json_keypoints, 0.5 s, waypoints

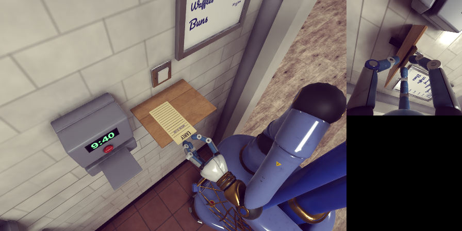R 233 270 -9, 100 -1 0, 0 0 100, 24, tips 0 -20 146, 18 10 147, -17 10 147. Camera 37 509 600, 43 -36 -83, -63 -78 1
{"arm": {"points": [113.4, 270.9, -9.7, 233.5, 270.0, -31.6, 233.4, 270.0, 12.8], "thumb": [0.0, -20.5, 146.4], "index": [17.9, 10.0, 146.8], "middle": [-17.1, 9.9, 146.8]}}

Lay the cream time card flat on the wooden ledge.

{"arm": {"points": [128.5, 271.1, -9.7, 248.6, 270.3, -31.8, 248.5, 270.4, 12.7], "thumb": [0.0, -20.6, 146.1], "index": [17.2, 10.4, 146.9], "middle": [-16.8, 10.5, 146.6]}}
